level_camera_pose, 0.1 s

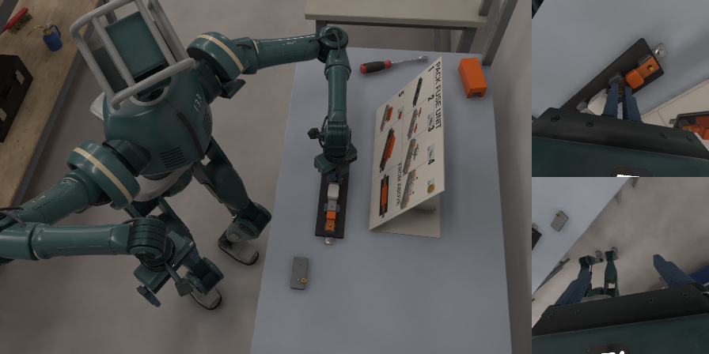R -276 1059 386, 0 100 0, -62 0 -78, 110. L 91 1340 783, 0 100 0, 87 -1 49, 9. Base. Camera 1392, -7 86 51, 100 8 0
R431765346500600500438500422110 L523835446500600500587499549009 B500500500

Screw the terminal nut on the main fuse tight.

L522835446501600500600499501000
